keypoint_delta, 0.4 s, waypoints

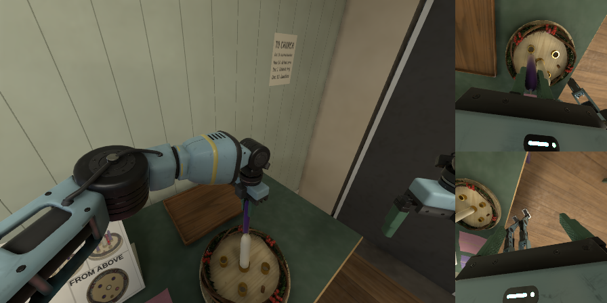R 391 312 213, 0 100 0, 95 0 -30, 110. L 65 432 395, -1 100 -1, 57 -1 -82, 21. Base. Head 0 29. Camera 662, 0 48 88, 100 0 0

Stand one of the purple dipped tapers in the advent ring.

R500499500500501500500501500 L503555500488501518512500483 B500500500 E500500
